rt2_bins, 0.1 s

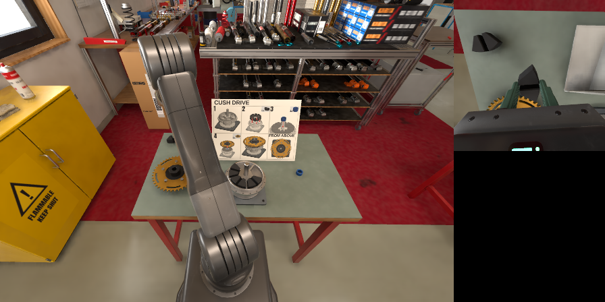R 605 193 108, 0 0 -100, 9 -100 0, 39. Base. Head 0 45. Camera -87 1 693, 71 0 -71, 0 -100 0

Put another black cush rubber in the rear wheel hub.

0 119 125 134 128 128 141 186 128 128 128 128 128
